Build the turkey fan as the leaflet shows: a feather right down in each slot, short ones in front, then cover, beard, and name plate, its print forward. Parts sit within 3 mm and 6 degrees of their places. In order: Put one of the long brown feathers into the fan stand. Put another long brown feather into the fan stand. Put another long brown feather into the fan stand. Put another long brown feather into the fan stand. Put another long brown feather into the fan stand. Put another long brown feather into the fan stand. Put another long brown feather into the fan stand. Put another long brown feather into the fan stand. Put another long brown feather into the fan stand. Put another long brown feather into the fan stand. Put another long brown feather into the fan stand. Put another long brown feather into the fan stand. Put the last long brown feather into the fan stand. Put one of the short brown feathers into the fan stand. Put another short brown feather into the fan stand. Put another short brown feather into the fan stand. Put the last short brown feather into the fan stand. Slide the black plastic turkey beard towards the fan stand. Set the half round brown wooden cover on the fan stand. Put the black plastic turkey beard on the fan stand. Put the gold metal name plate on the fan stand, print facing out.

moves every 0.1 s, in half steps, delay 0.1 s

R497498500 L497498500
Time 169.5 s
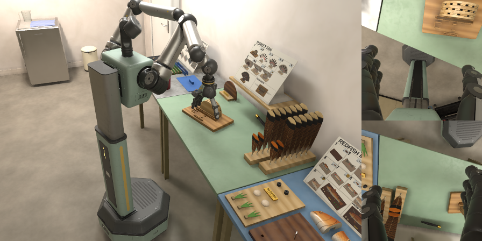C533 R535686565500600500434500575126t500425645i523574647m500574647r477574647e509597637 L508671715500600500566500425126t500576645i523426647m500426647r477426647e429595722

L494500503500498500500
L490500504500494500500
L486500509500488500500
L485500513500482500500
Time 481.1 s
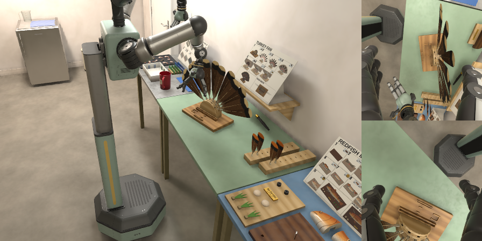C533 R525704644489593466404498527119t500430645i523600631m500567647r477600631e519593609 L502638731500600499588500547126t500576645i523426647m500426647r477426647e430561756

R538526461493466493500t500505500m500495500e497500514
R536526460493466493500t500507500m500496500
R536528460494464492500t500505500m500495500
R538530458494464492500t500506500m500496500
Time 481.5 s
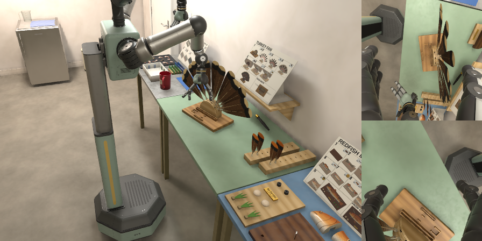C533 R534710636503592460400504501107t500437645i523601631m500562647r477600631e519594610 L502638731500600499588500547126t500576645i523426647m500426647r477426647e429561756

R539528460493466493500t500507500m500495500
R539528460493466493500t500508500m500496500e507518496
R538528461493464493500t500508500m500495500e514526483
R538528458493464493500t500507500m500492500e519538469
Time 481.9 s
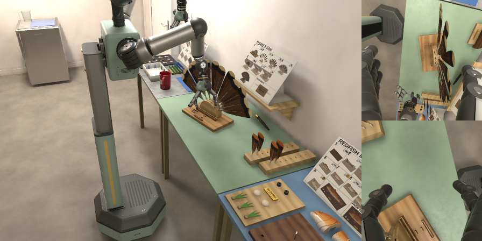C533 R542716628516589458403507478096t500443645i523601631m500557647r477600631e520596610 L502638731500600499588500547126t500576645i523426647m500426647r477426647e429561756

R539528460493466493500t500506500m500494500e518536464
R538528458494466494500t500506500m500493500e515538462
R538528458494464492500t500506500m500495500e515540453
R536528460494464492500t500507500m500495500e512540450
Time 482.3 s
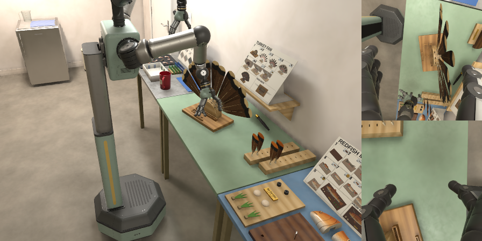C533 R552723619533586461414510450080t500451645i523601631m500549647r477600631e525605599 L502638731500600499588500547126t500576645i523426647m500426647r477426647e429561756

R535526458493466493500t500507500m500494500e511540446
R533526457493466493500t500507500e508546435
R533526460494464492500t500507499m500495500e503548425
R533528457494464492500t500506499m500495500e497550419
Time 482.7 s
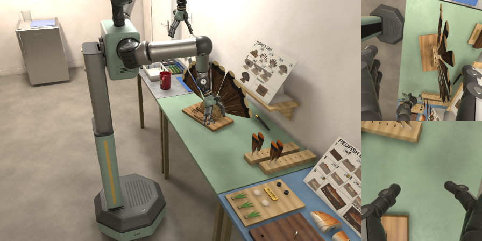C533 R560728611545583466428510431069t500457646i523601631m500543647r477600631e526612590 L502638731500600499588500547126t500576645i523426647m500426647r477426647e430560756

R533524457493464493500t500503500m500495500e490546412
R530524457493466493500t500504500m500495500e480544408
R532526456496466493500t500505500m500495500e473540401
R532528456496464493500t500505500m500495500e465536399
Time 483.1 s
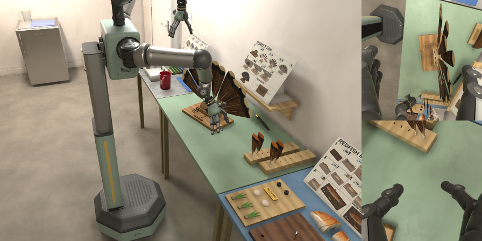C533 R568734602556579475449509414058t500462645i523601631m500538647r477601631e524622571 L502638731500600499588500547126t500576645i523426647m500426647r477426647e430560757

R530524457494464492500t500505500m500495500e459532404
R530522457494464492500t500505500m500495500e455526412
R528524457494464494500t500505500m500495500e452524420
R531522460496464493500t500504500m500495500e455522434
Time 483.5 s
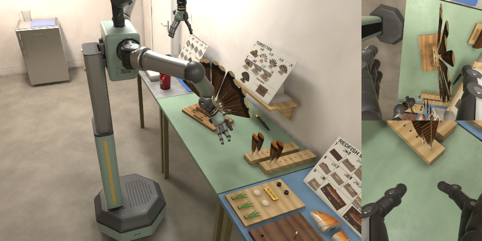C533 R576741592566574488477505403046t500468645i523601631m500532647r477601631e513630547 L502637731500600500588500547126t500576645i523426647m500426647r477426647e429561756

R529522461496464493500t500503499i500501499m500495499r500501499e458524445
R529522461496462493500t500501500i500502498m500499500r500502498e460528453
R532520461494462492500t500504500m500497500e466528464
R531522460494462492500t500501500i500502498m500498500e474530475
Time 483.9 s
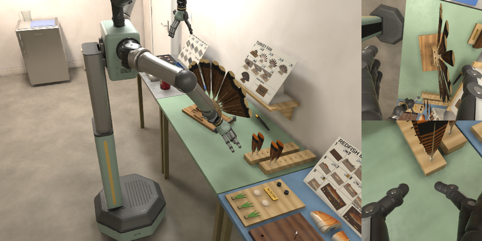C533 R583746583570571502503500400040t500471645i523600631m500528647r477600631e504635536 L502638731500600500588500547126t500576645i523426647m500426647r477426647e430561756

R531522460496464493500t500504499i500501499m500493498r500501499e479528482
R531522460496464493500t500502500i500502498m500498500r500503498
R532522464496466493500t500504500m500496500
R535528478497472494500t500504500m500497501
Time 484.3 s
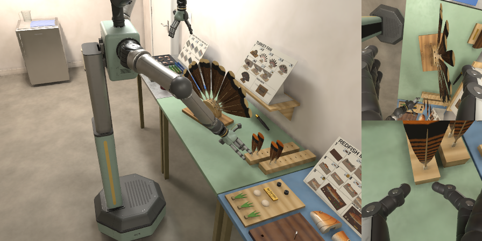C533 R589751574571568516526495403033t500473644i523600632m500524646r477601631e501639534 L502638731500600500588500547126t500576645i523426647m500426647r477426647e430561756

R538532492499482496500t500504500
R537532502499492499500t500502500m500497500
R531528508t500505499i500501499m500492498r500497503
R523520511t500501500i500503497m500499500r500501500
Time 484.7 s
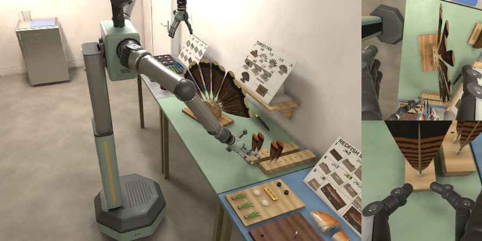C533 R599759573570567523537493407024t500477644i523599632m500519646r477602629e507647542 L502638731500600500588500547126t500576645i523426647m500426647r477426647e430561756

R516514507499500499500t500503500i500503498m500495499r500499501
R506506503t500500501i500504496m500503501r500501499
R499500501
Ri500502498
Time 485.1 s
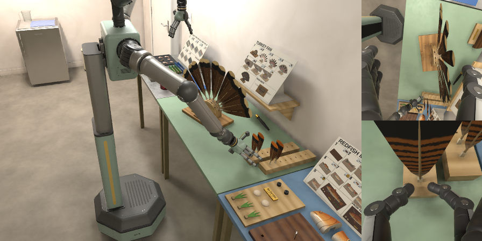C533 R601761574571567523537493407022t500479645i523602630m500518646r477601631e508649545 L502638731500600500588500547126t500576645i523426647m500426647r477426647e429561756

hold
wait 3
R497494503
hold
R497496500
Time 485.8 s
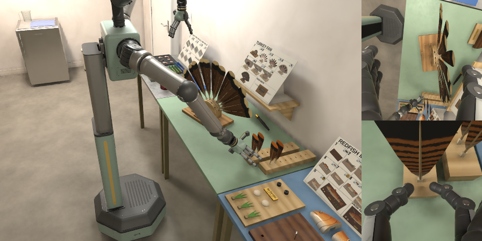C533 R601761574571567523537493407023t500478645i523603629m500520646r477601631e508649545 L502638731500600500588500547126t500576645i523426647m500426647r477426647e430561756

hold
hold
R499498501
R501502504
R504504507
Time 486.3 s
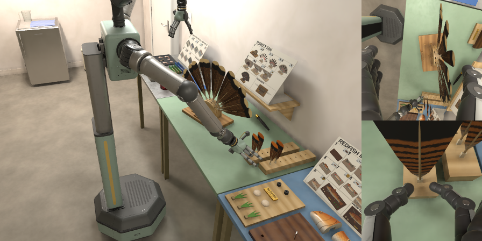C533 R602761574571567523537493407023t500478645i523603629m500520646r477601631e508650545 L502638731500600500588500547126t500576645i523426647m500426647r477426647e430561756

R506504506501500499500
R506504506
R504504507
R506502506
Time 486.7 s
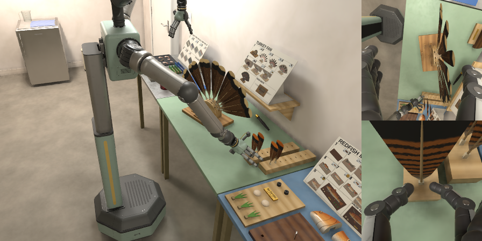C533 R603763575571567523537493407023t500478645i523603629m500520646r477601631e509651547 L502638731500600500588500547126t500576645i523426647m500426647r477426647e430561756

R506504506
R506504506
R504504504t500501500m500499500
R504504504
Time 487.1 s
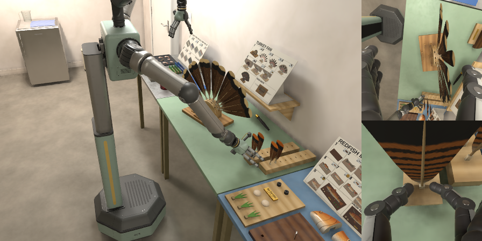C533 R605764576571567523537493407023t500479645i523603629m500520646r477601631e510654550 L502638731500600500588500547126t500576645i523426647m500426647r477426647e430561756

R504502504
R501500504
R499500501
R497500500
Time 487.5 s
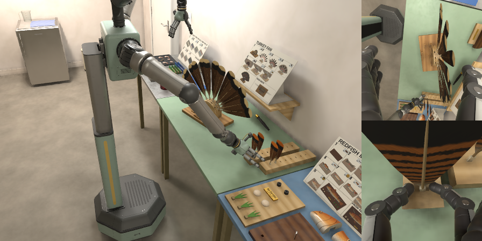C533 R606765577571567523537493407022t500479645i523603629m500519646r477601631e510655551 L502638731500600500588500547126t500576645i523426647m500426647r477426647e430561756

R497500500
R497502500
R497496500
hold
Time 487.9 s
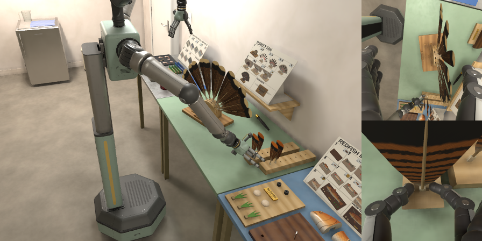C533 R606765577571567523537493407022t500479645i523603629m500519646r477601631e510655551 L502638731500600500588500547126t500576645i523426647m500426647r477426647e430561756

hold
hold
hold
hold
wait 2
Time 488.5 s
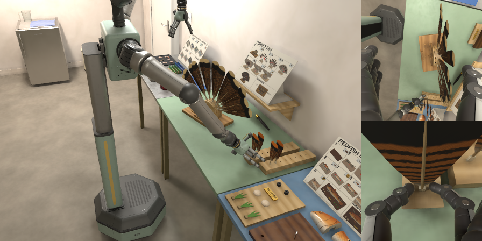C533 R606765576571567523537493407022t500479645i523603629m500519646r477601631e510655551 L502638731500600500588500547126t500576645i523426647m500426647r477426647e430561756

hold
Rt500503500m500497500
R497496500t500505498i500499501m500494498r500501499
R496496499t500501500i500500501m500499500r500502498
Rt500502499m500497499
Rt500508497i500496503m500488496r500499500
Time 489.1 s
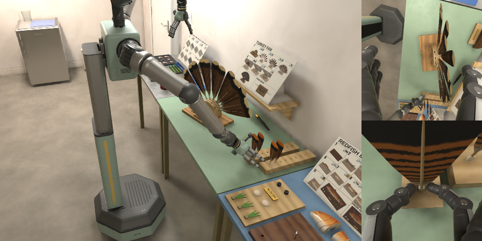C533 R606765576571567523537493407016t500482644i523603629m500516646r477601631e510655551 L502638731500600500588500547126t500576645i523426647m500426647r477426647e430561756

Rt500502501i500499500m500499501r500502498
Rt500502501m500499502
Rt500501500m500498500
Rt500510496i500502499m500483493r500501499
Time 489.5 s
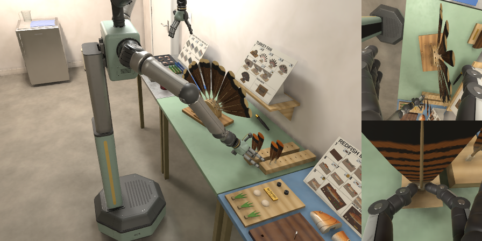C533 R606765576571567523537493407010t500485644i523598633m500512646r477599632e510655551 L502638731500600500588500547126t500576645i523426647m500426647r477426647e430561756

Rt500518492i500498501m500474486r500497503
Ri500495504r500494505
Ri500494505r500494505
Ri500493505m500476487r500494504
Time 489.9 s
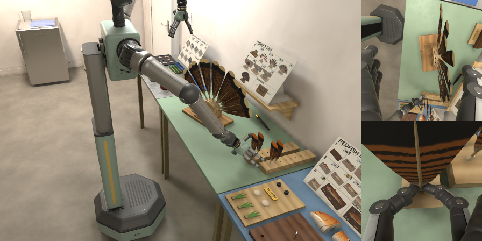C533 R606765576571567523537493407004t500487644i523595635m500509645r477595636e510655551 L502638731500600500588500547126t500576645i523426647m500426647r477426647e430561756

Rr500495503
Ri500496503r500496503
Ri500496503r500494503
hold
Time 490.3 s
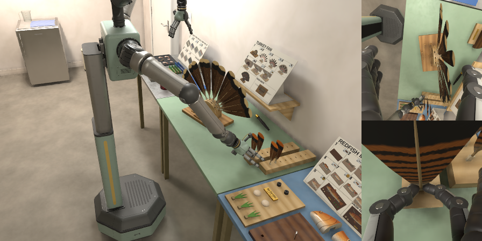C533 R606765576571567523537493407004t500487644i523589640m500509645r477589640e510655551 L502638731500600500588500547126t500576645i523426647m500426647r477426647e429561756

Ri500499500r500498501
Ri500502499r500496502
Rr500495503
Rt500516492r500496502
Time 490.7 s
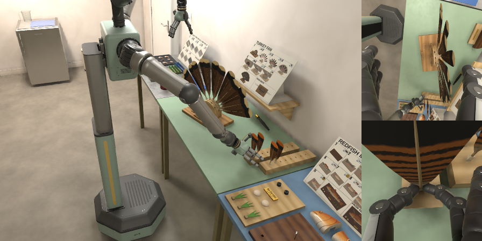C533 R606765576571567523536493407004t500487644i523586642m500509645r477583643e510655551 L502638731500600500588500547126t500576645i523426647m500426647r477426647e429561756

hold
hold
R496494501r500498501
R496488501
R497482500
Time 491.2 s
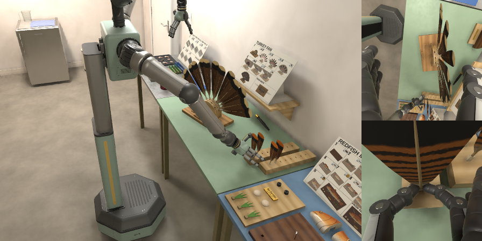C533 R606765576571567523536493407004t500487644i523588641m500509645r477580644e510654551 L502638731500600500588500547126t500576645i523426647m500426647r477426647e429561756

R496478501
R497474503
R497472503
R499472501
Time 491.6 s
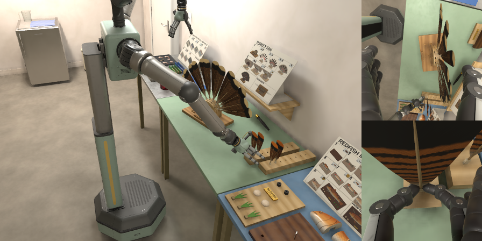C533 R606761576571567523536493407004t500487644i523588641m500509645r477579645e510651549 L502638731500600500588500547126t500576645i523426647m500426647r477426647e429561756

R499476501
R499482501
R496488501
hold
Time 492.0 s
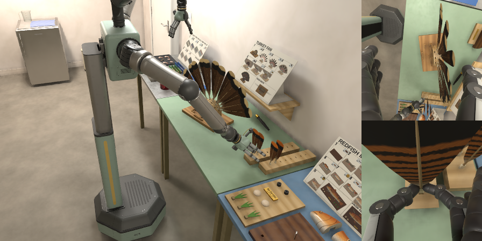C533 R606757576571567523536493407004t500487644i523588641m500509645r477579645e509648546 L502638731500600500588500547126t500576645i523426647m500426647r477426647e430561756

hold
hold
Rt500513494i500501499m500480490
Rt500511495m500483492
Rt500510496m500485493
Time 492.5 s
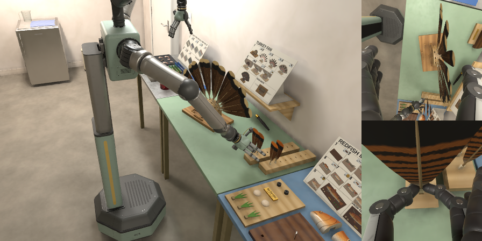C533 R606756576571567523536493407004t500487644i523587642m500509645r477579645e509647546 L502638731500600500588500547126t500576645i523426647m500426647r477426647e430561756

Rt500509496m500486494
Rt500508497m500487495
Rm500488495
Rt500507497m500488495
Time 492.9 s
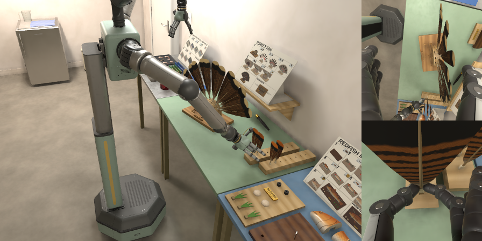C533 R606756576571567523537493407005t500487644i523584643m500510646r477579645e509647546 L502638731500600500588500547126t500576645i523426647m500426647r477426647e430561756

Rm500489495
hold
R497500500
R497504500t500507498
R497506503
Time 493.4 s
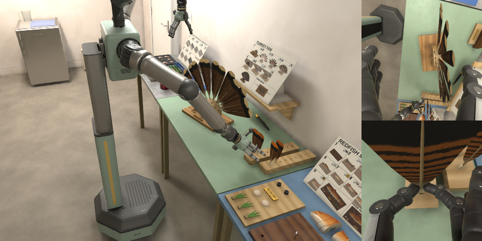C533 R606757576571567523537493407005t500487644i523584643m500510646r477579645e509648546 L502638731500600500588500547126t500576645i523426647m500426647r477426647e430561756

R497506503
R497506500t500507497
R497504500
R497504500
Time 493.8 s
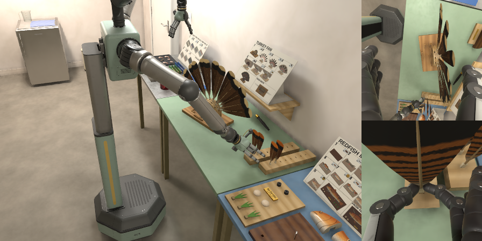C533 R606759576571567523537493407005t500487644i523584643m500510646r477579645e510650547 L502638731500600500588500547126t500576645i523426647m500426647r477426647e430561756

R497504500
R496504501
R497506503
R497508503
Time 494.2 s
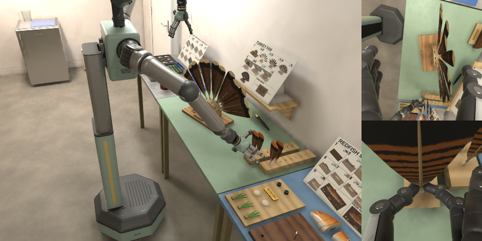C533 R606760576571567523536493407005t500487644i523584643m500510646r477579645e510650548 L502638731500600500588500547126t500576645i523426647m500426647r477426647e430561756

R499508501
R497508500
R497508500
R497508500
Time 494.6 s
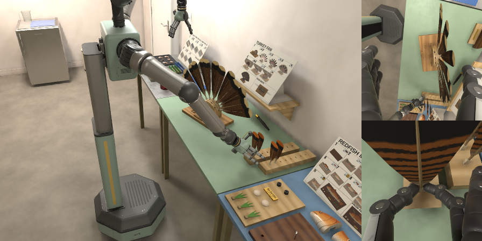C533 R606763576571567523537493407005t500487644i523584643m500510646r477579645e510653549 L502638731500600500588500547126t500576645i523426647m500426647r477426647e430561756

R496506501
R497506503
R499504501
hold
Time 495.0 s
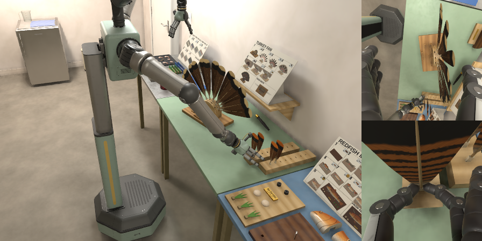C533 R606765576571567523537493407005t500487644i523584643m500510646r477579645e510655551 L502638731500600500588500547126t500576645i523426647m500426647r477426647e430561756

hold
hold
Rt500503499i500502499m500495498
Rt500500499i500501500m500499500
Rt500499500m500501500
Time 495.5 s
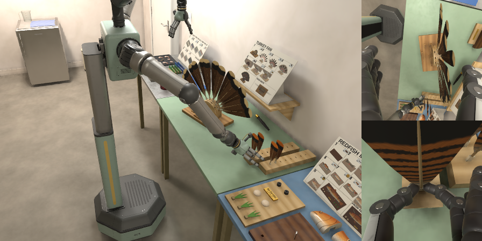C533 R606765576571567523537493407006t500486644i523585643m500511646r477579645e510655551 L502638731500600500588500547126t500576645i523426647m500426647r477426647e430561756

hold
Rt500499500i500499500m500501500
Rt500499500i500501500m500502500r500502499
R496498501t500497500i500502499m500504500r500504498
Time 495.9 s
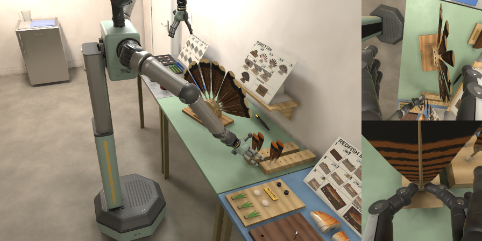C533 R606765576571567523537493407009t500485644i523584643m500512646r477579645e510655551 L502638731500600500588500547126t500576645i523426647m500426647r477426647e430561756

Ri500501500m500503500
Ri500508494r500511494
Ri500511492m500502500r500513492
Ri500509493r500512492
